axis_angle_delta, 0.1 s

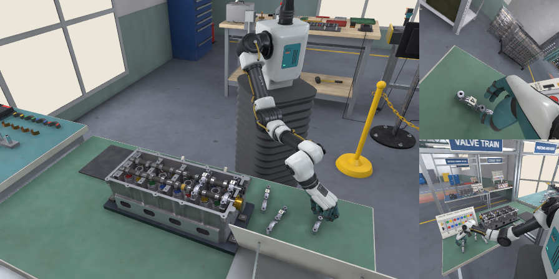R 635 -176 37, 3 2 -100, 81 58 4, 29, tips 15 25 124, 24 69 125, 6 69 125, -9 40 66, -21 39 59. Base. Camera 1159 -775 853, -78 27 -57, 34 94 -3

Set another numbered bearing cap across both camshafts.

position: 0.0 0.0 -1.6; rotation: 0.10 -0.03 -0.99 0.5; gripper: 2.9; thumb: 0.0 -0.1 0.0; index: 0.0 0.0 0.0; middle: 0.0 0.1 0.0; ring: 0.0 0.0 0.0; little: 0.0 0.0 0.0
base: 0.0 0.0 0.0
